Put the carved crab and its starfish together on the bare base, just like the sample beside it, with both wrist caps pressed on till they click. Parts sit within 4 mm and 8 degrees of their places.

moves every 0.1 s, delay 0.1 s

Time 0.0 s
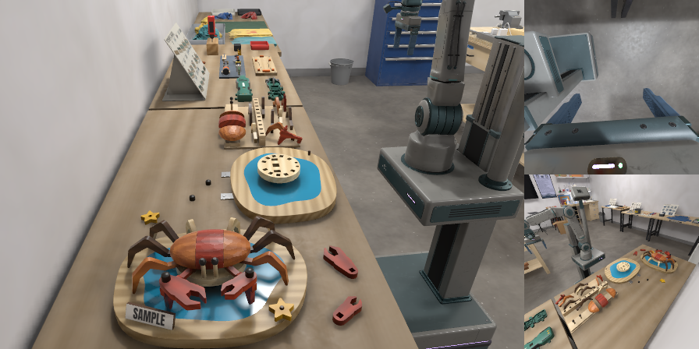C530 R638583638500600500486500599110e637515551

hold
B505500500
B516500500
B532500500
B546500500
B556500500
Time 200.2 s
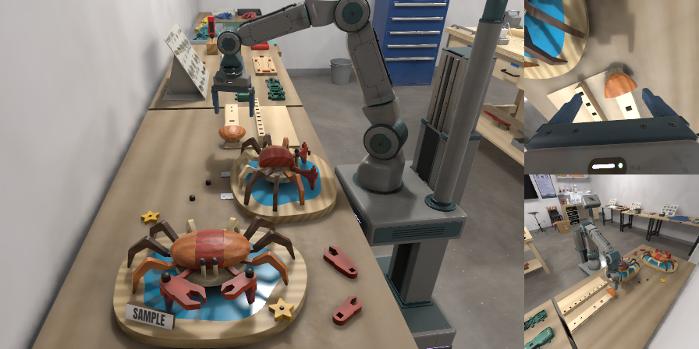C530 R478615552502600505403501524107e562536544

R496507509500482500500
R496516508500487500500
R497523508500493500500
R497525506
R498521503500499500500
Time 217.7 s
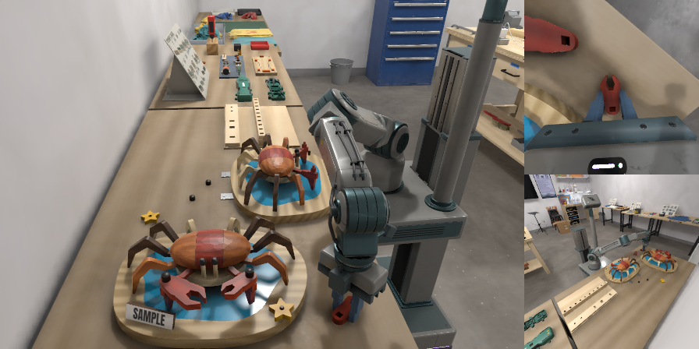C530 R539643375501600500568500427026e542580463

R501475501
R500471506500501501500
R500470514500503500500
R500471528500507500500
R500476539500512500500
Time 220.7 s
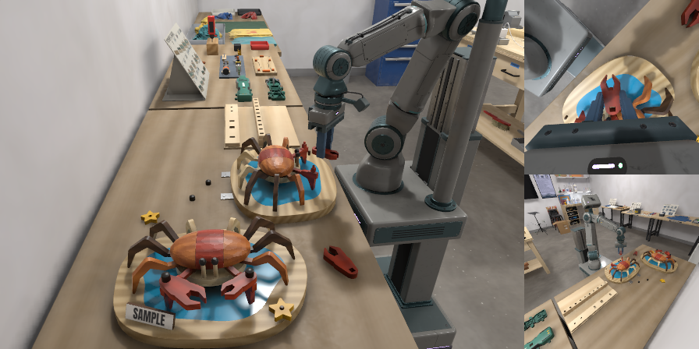C530 R540612477500600500442500418026e620532510

R497507534501508500500
R497508534501506500500
R497508532501506500500
R497508529500505500500e500499506
R498507524500504500500
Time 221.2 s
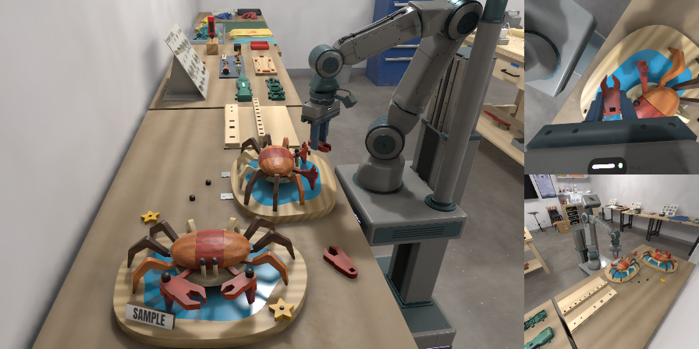C530 R539616495500600500430500428026e622532512

R498505519501503500500
R499503513501503500500
hold
hold
R500500500
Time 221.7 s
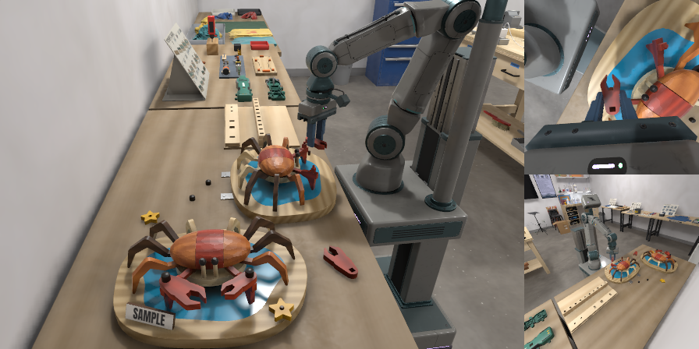C530 R539618503500600501426501432026e622532514

hold
R499500501
R498500502
R497500503500500501500
R496500505
R495500506
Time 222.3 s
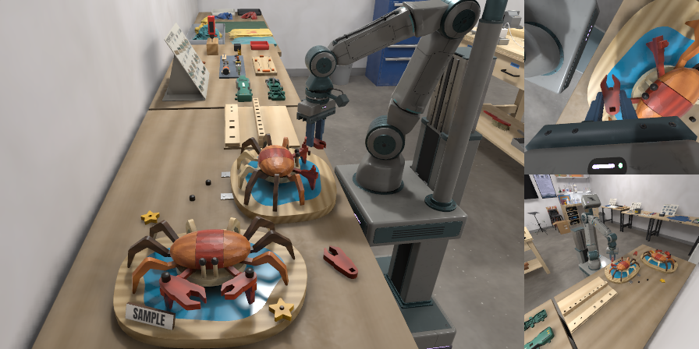C530 R538618504500600501426501432026e621532514

R494500506
R495500506500499501500
R496500504
R497500503
hold
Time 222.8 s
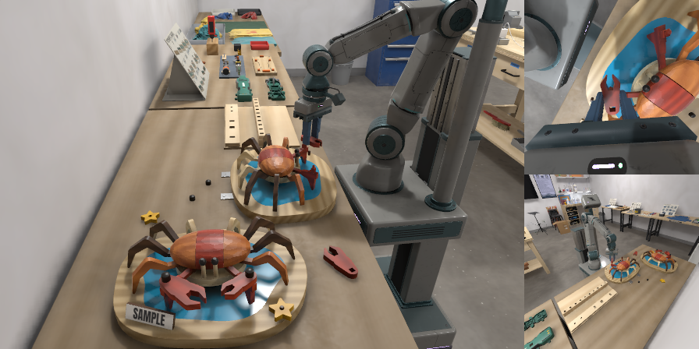C530 R536618507499600501427500432026e620531514

hold
hold
hold
R501501500
R501502499
R501503499
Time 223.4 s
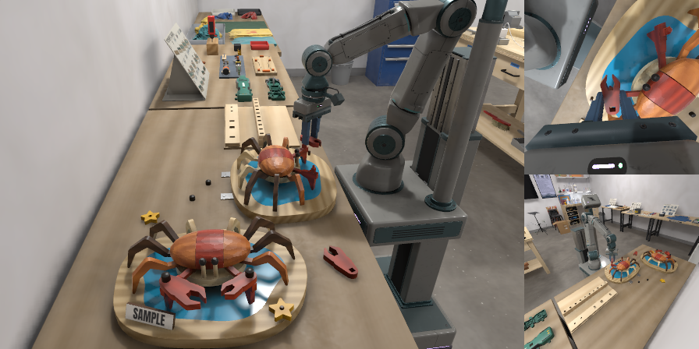C530 R535618507499600501427500432026e619531515

R500503500
R500503500
R500503500
R500503500
R500503500
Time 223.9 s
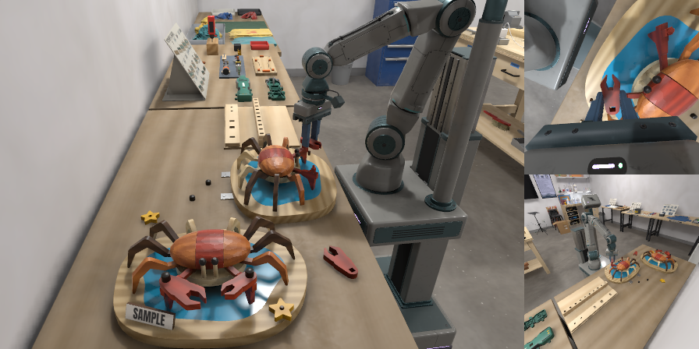C530 R535620507499600501427500432026e619531515

R500503500
R500503500
R500503500
R500504500
R500504500
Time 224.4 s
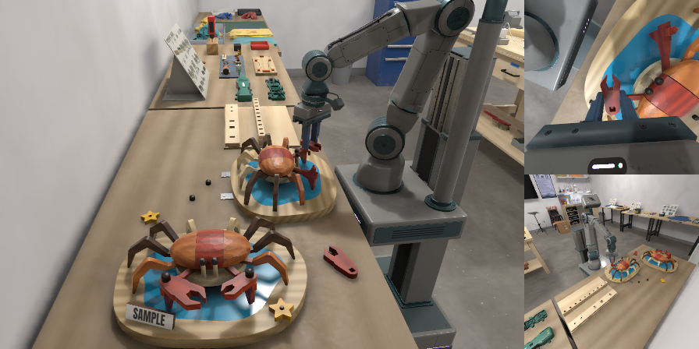C530 R535622507499600501427500432026e618531515

R500503500
R500503500
R500503500
R500503500
R500503500
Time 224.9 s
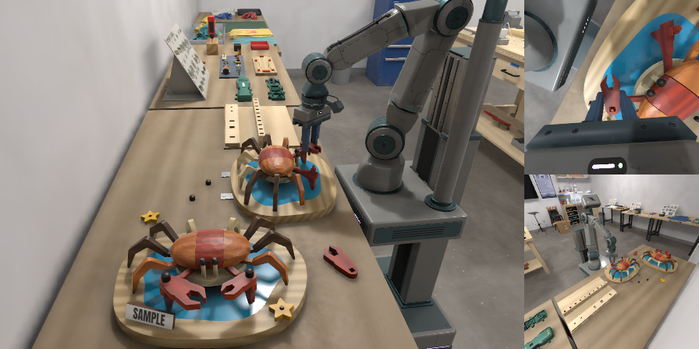C530 R535623507499600501427500432026e617531515

R500504500
R500504500
R500503500
R500500500
hold
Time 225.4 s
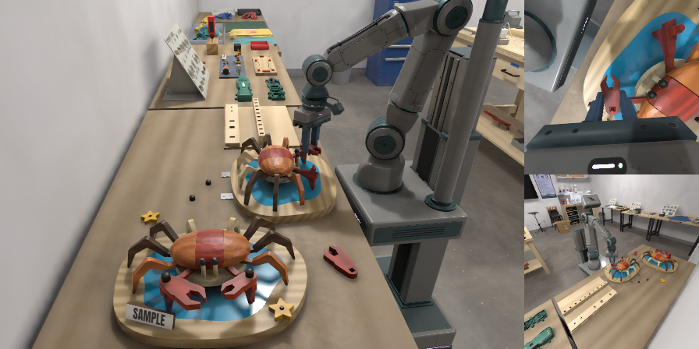C530 R535625507498600501427499432026e617531516

hold
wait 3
R500500500500500500515
R500500500500500500511
hold
hold
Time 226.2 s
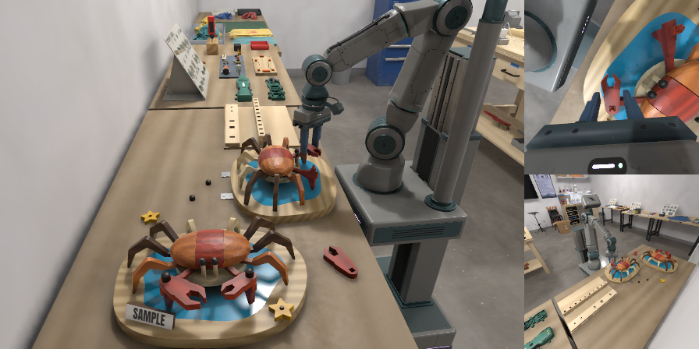C530 R535625507498600501427500432037e617531516

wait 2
R500495500
R500488500
R500480500
R500476500
R500475496500503500500
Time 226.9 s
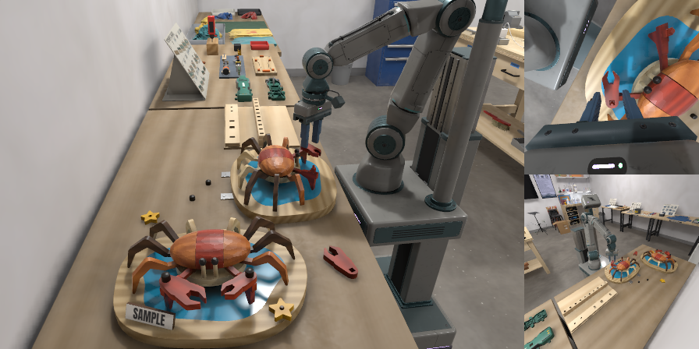C530 R535620507498600501427499432037e619531515

R500477491500507499505
R501485485500512499500
R501493482499517500500
R501497479499519500500
R501498478500520500500e496499500
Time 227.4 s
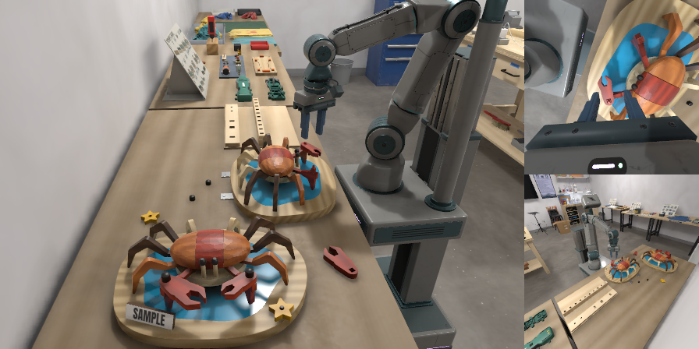C530 R536610501499600500415499448042e621532514

R501499477500520499500
R502499476499520500505
R502499477499520500500
R502499477500519500500
R501499477500519499500
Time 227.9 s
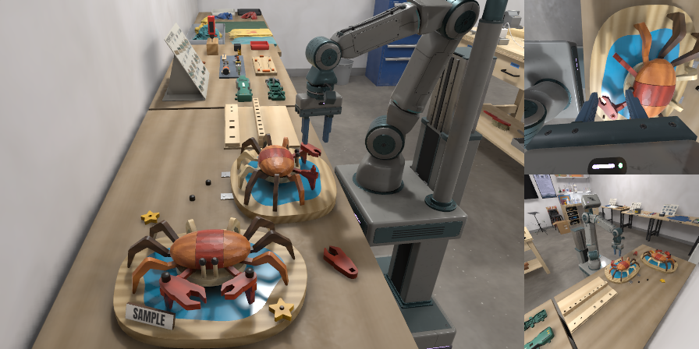C530 R537610490499600501403499478047e620532512

R501499477499520500500
R501499477499520500500e496501492
R502500476500520500504
R501501476500519500500
R501501477499519500500
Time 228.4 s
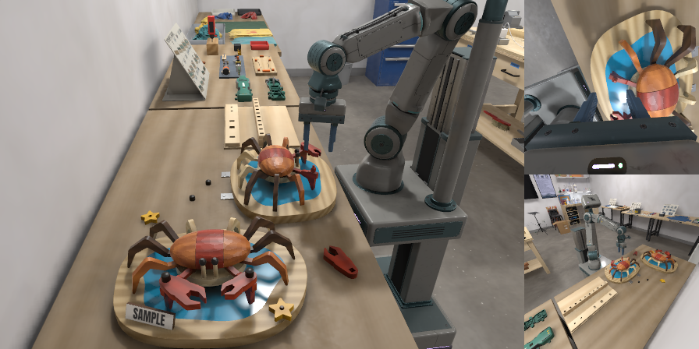C530 R537609477500600501401500513052e617532509

R501501477499520500500
R502501477499520500500e489498500
R502502479500520500500
R502502481500520500500
R501502481499520500500
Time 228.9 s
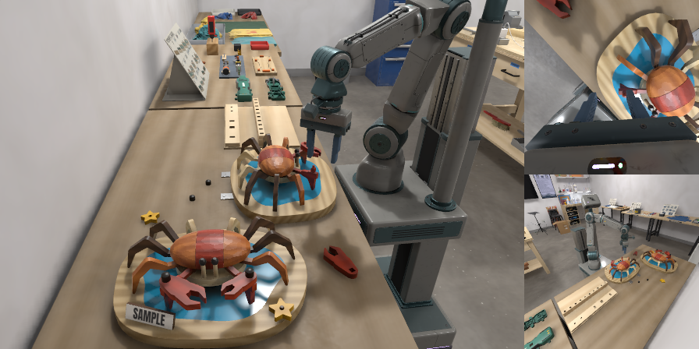C530 R538610465500600501414500550051e613531507

R501501481499519500500
R501502482500519500500
R501502481500520500504e498503487
R502503481500520500500e494501492
R502502481499519500500
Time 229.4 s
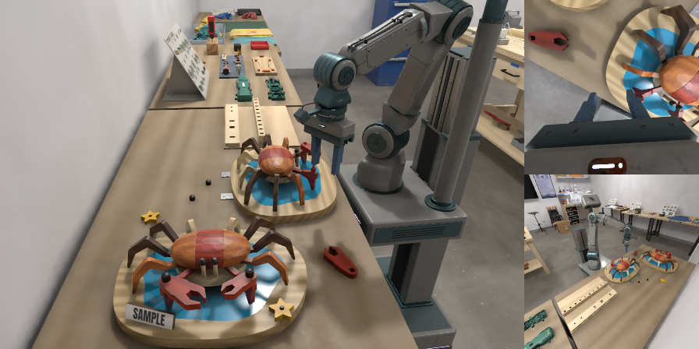C530 R539611455500600500437500577055e611533501

R501502480499519500497
R502503479500520500500
R501504480500520500500
R501504481500520500500
R501503481500519500500
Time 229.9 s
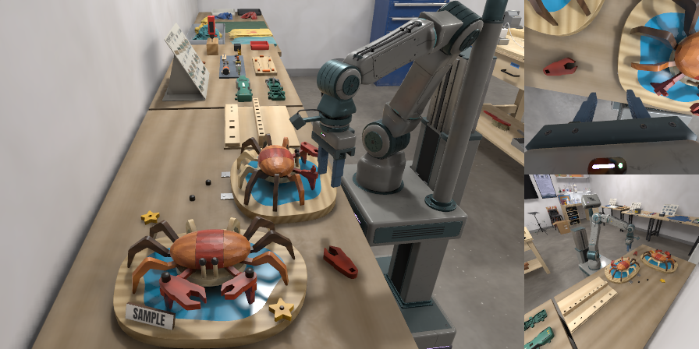C530 R539613444500600500468500595052e613537491

R502503480500519500500
R502503481499520500505
R502504481499520500500
R501504482500520500497
R501504483500519500500
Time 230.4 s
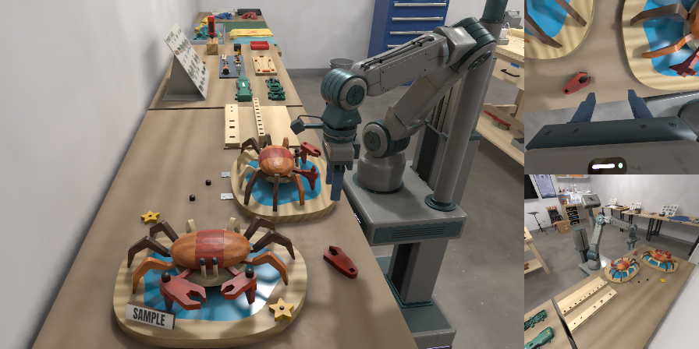C530 R540615434500600500503500600057e616544478

R502505484500519500500
R502505484500520500500
R501507483500520500500
R501509482499519500500
R502512481499519500500
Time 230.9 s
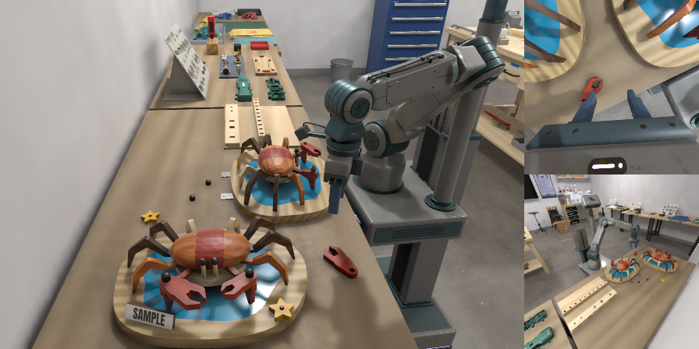C530 R541618425500600500538500592054e618552468

R502514480500520500500
R502516481500520500500
R501517483500520500500
R502518484500519500500
R501518484500519500500
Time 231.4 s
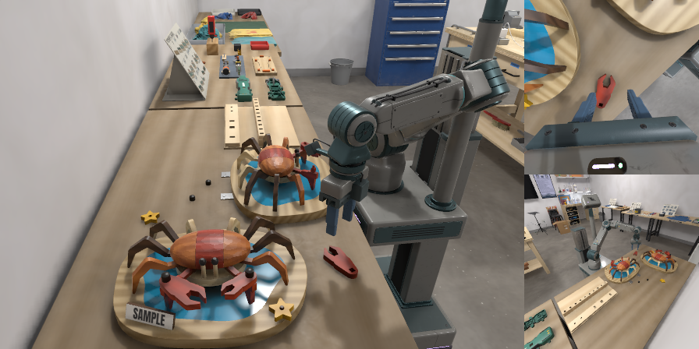C530 R542625416500600500566500576054e619561458

R501516485500518501500
R501514487499516501500
R502511490499513500500
R501508493500509500500
R500504496500505500500
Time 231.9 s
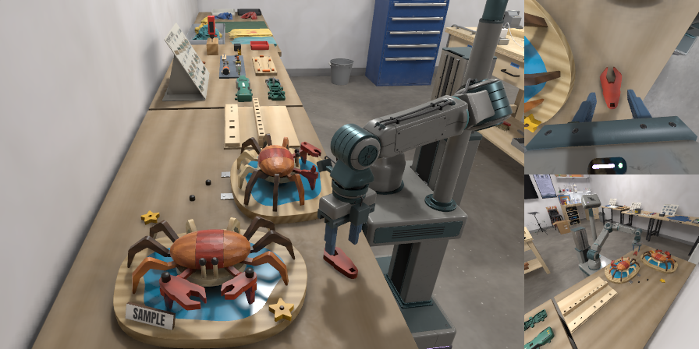C530 R543633409500600500585500552054e619569452

hold
hold
hold
R500503500
R500507500500500500503
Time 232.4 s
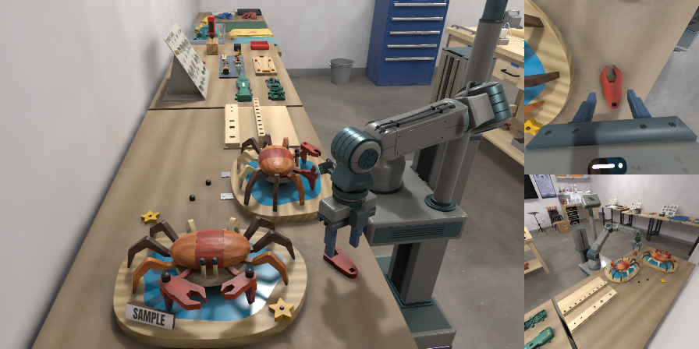C530 R543634408500600500587500549054e619571451

R500511500
R500513500500500500494
R500515500
R501515501
R501512501
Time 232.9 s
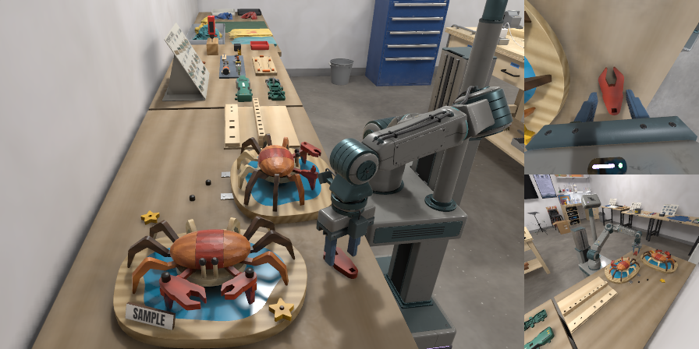C530 R543640408500600500587500549050e620573450

R501508500
R500504500
hold
hold
hold
R500500500500500500460
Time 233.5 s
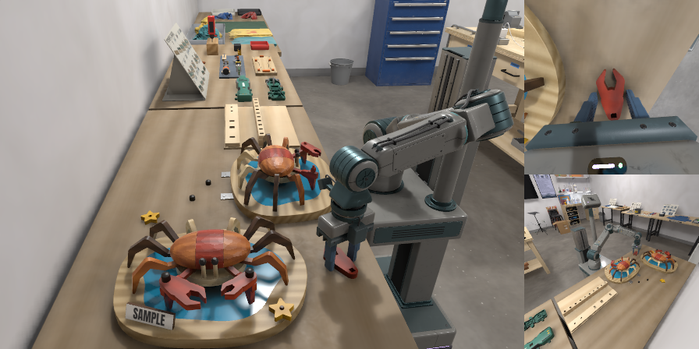C530 R543643408500600500587500549050e620574449

R500500500500500500460
R500500500500500500460
R500500500500500500490
R500500501500500500490
R500500501500500500490
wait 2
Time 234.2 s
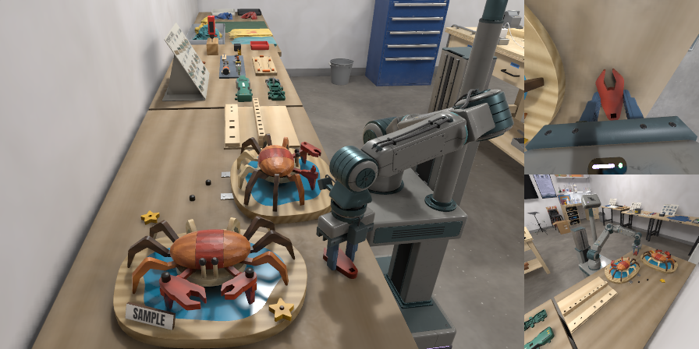C530 R543644408500600500587500548038e620574449

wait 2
R500494500
R500488500
R500481500
R501476501
R500471503
R500470508500501500500
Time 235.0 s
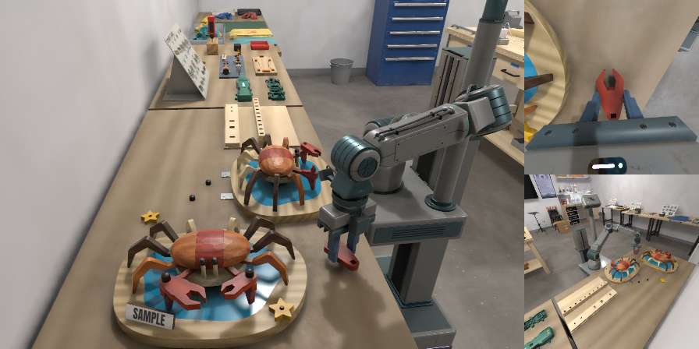C530 R543637408500600500587500548038e620571451

R500474516500506500500
R500477524500512500500
R499481531500516500500
R499484536500517499500
R500485538501517499500
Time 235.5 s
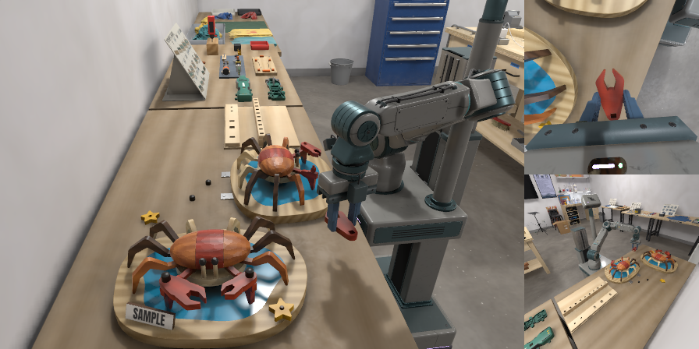C530 R543623417499600500594501535038e622565456

R500484539501517500500
R499485539501517501500
R499486540500517500500
R499488540500517500500e508501503
R498491540501518500500e507512492
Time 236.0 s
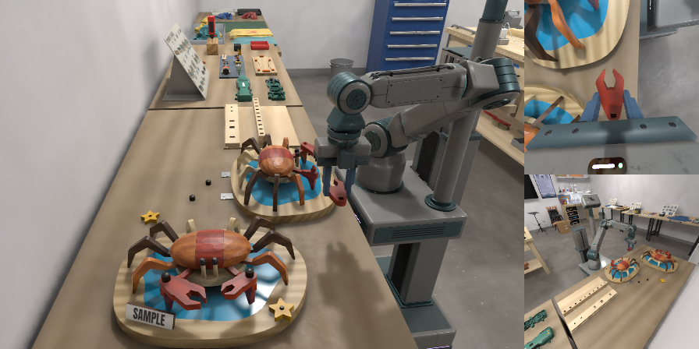C530 R543616438500600500600501505038e627560462

R499494540501517500500e505513491
R498497542501517500500
R498499544500517500500
R498501543500517500500
R498503542501517500500
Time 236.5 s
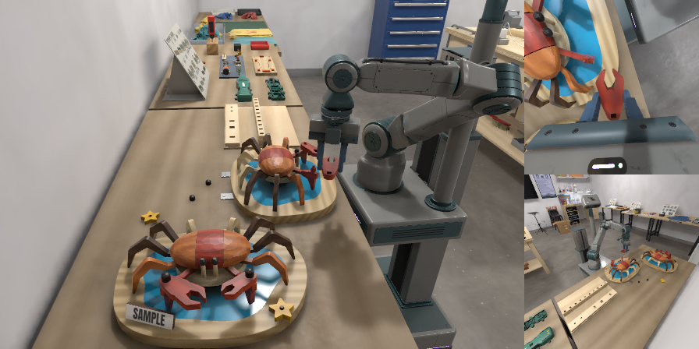C530 R542613459499600500597501474038e630563461

R498503542501517500500e495496501
R499504537501514500500
R500506532500511500500
R500507524500508500500
R500507519501505500500
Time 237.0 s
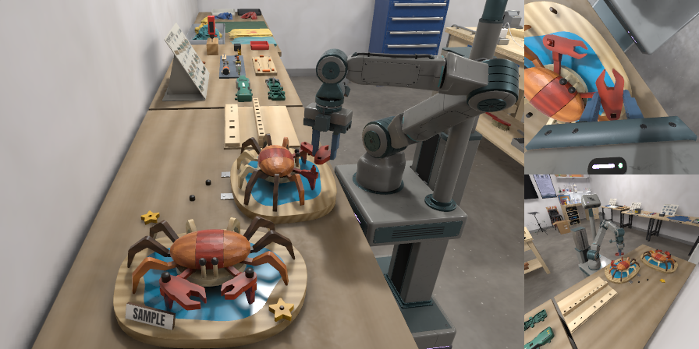C530 R541615479499600500586500449038e628562461

R501505514501503500500
R501504510500503500500
R501502505
hold
R500500500
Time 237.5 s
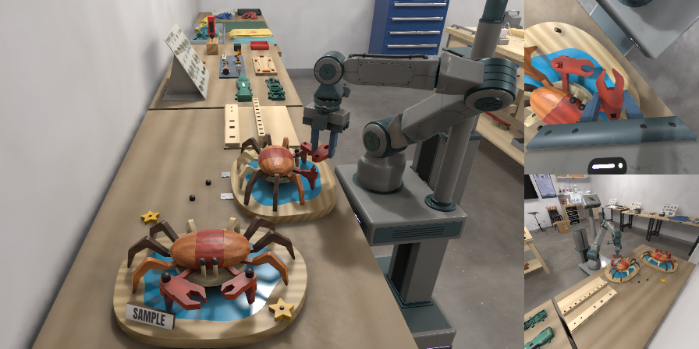C530 R542618486500600500583500444038e626561461

hold
hold
hold
R499500498
R498501496
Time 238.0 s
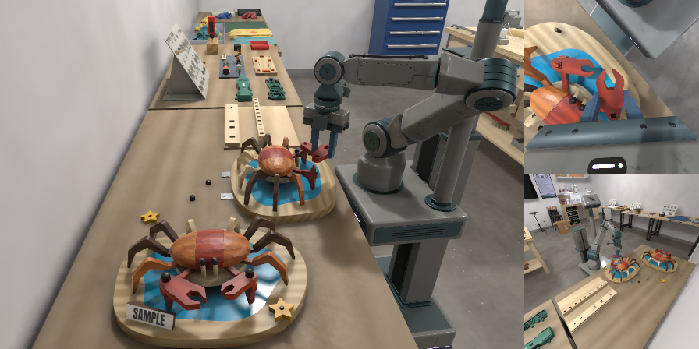C530 R542618486500600500583500444038e626561461

R496502494
R496502493
R496501493
R497500494
hold
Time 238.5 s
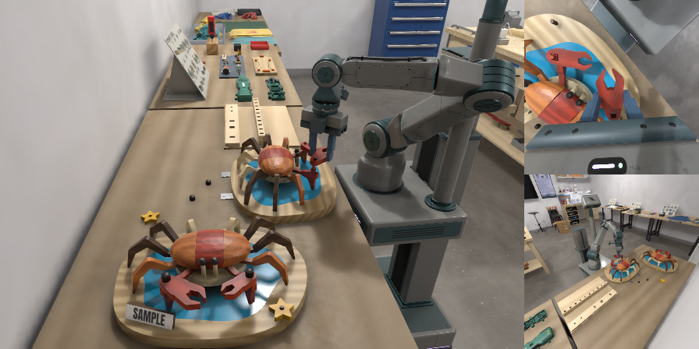C530 R540618483500600500583500444038e625562460

hold
hold
R500501500
hold
R500502500
R500502500
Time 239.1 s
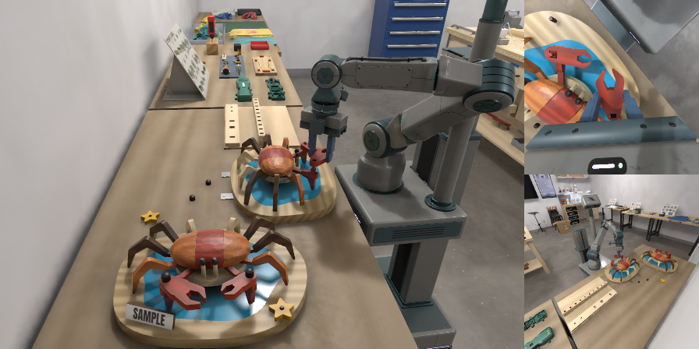C530 R540619482500600500583500444038e625562460

R500503500
R500503500
R500504500
R500503500
R500503501
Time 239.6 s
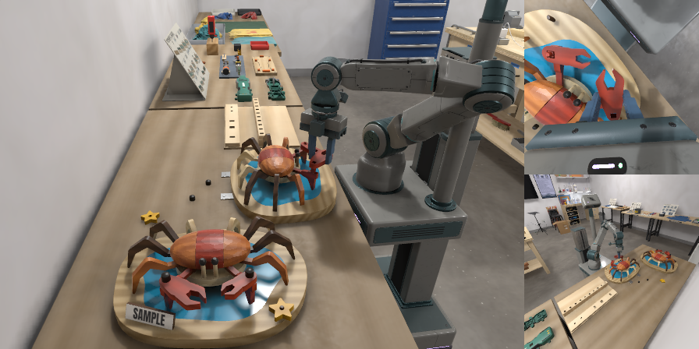C530 R540620482500600500583500444038e625562460

R500503501
R500503500
R500503500
R500503500
R500503501
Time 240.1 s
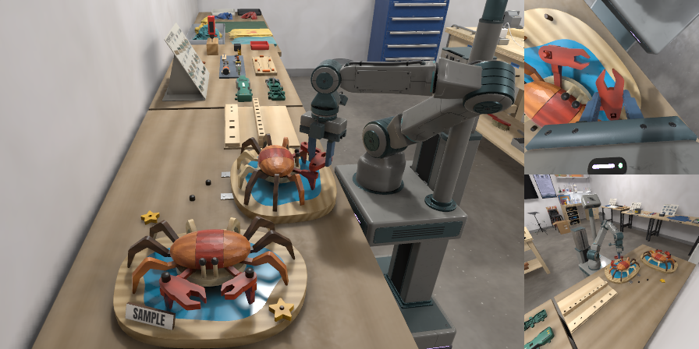C530 R540622482500600500583500444038e625562459

R500503501e499503497
R500503500
R500503500
R500503500
R500503500
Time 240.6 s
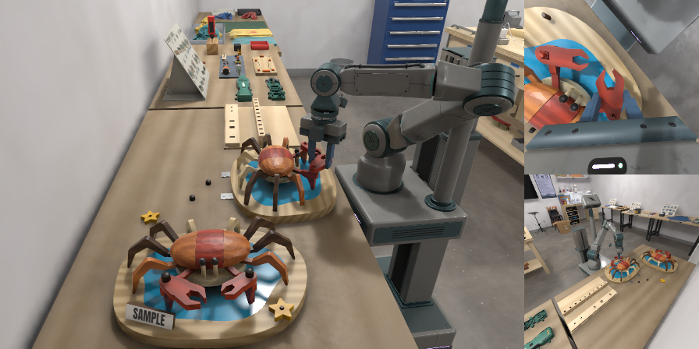C530 R540624482500600500583500444038e625563459

R500503500
hold
R500500500
hold
hold
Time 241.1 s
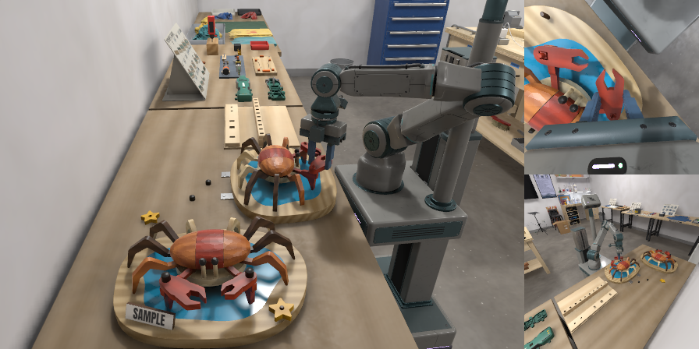C530 R540624482499600500583501444038e625563459

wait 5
R500501500
R500502500
hold
hold
R500503500
hold
R500504501
hold
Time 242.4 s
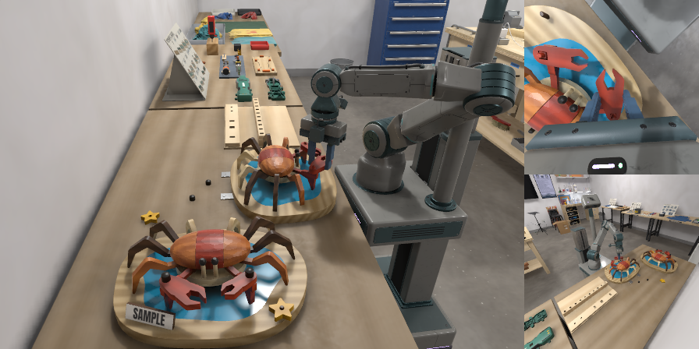C530 R540624482499600500583501444038e625563459

R500500500500500500500
hold
hold
hold
hold
hold
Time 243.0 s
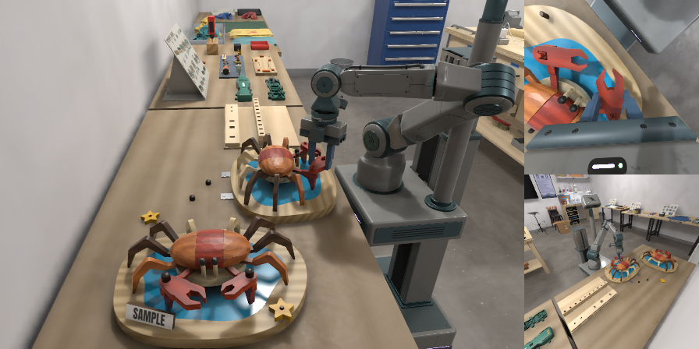C530 R540624482499600500583501444038e625563459

R500500500500500499514
R500500501501500499511
hold
hold
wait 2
R500494499
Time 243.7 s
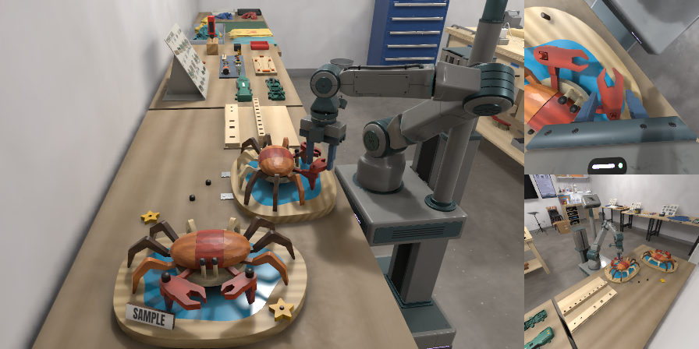C530 R540624482500600500583500444049e624563459

R500488499
R499481500
R498477501
R494475500500496500500
R488478499500492500503
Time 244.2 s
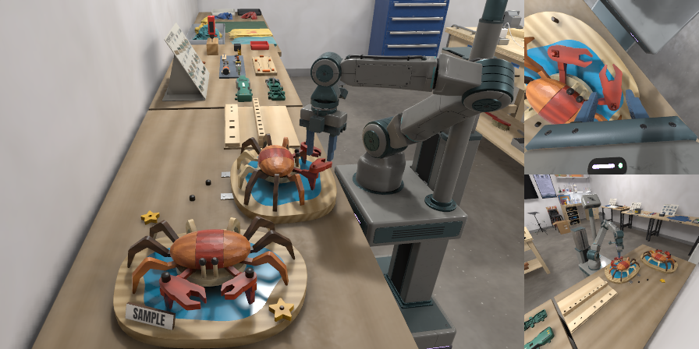C530 R539616482500600500583500444049e625561460

R479486497500487500500
R473493496500483500494e476482510
R470497496500480500500
R469498496500480500500
R468499496499480500500
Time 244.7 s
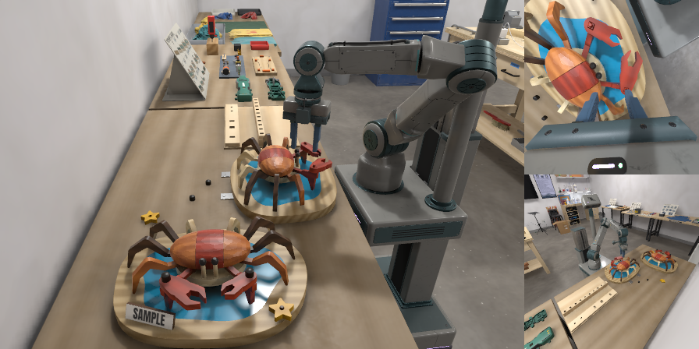C530 R527610480500600501595500469046e615553466

R468499496499480500496
R469499496500481500500e471490510
R469499496500481501500
R469500495500480501500
R469500496500480501497
